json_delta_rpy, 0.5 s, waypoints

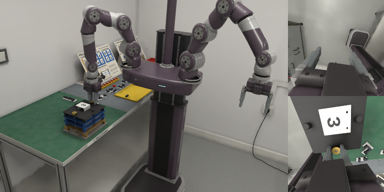R 245 -331 145, 0 0 -100, 7 -100 0, 27. L 174 528 324, 0 0 -100, 0 -100 0, 94. Base. Camera 1266 546 817, -80 -42 -43, -48 88 4

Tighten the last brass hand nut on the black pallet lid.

{"right": {"position": {"x": 1.0, "y": 1.1, "z": -1.5}, "rotation": {"roll": 0.2, "pitch": -0.3, "yaw": -56.8}, "grip": 0.00}, "left": {"position": {"x": -0.4, "y": 0.5, "z": -0.5}}, "base": {"forward": -0.6, "left": 0.0, "turn_left": 0.0}}
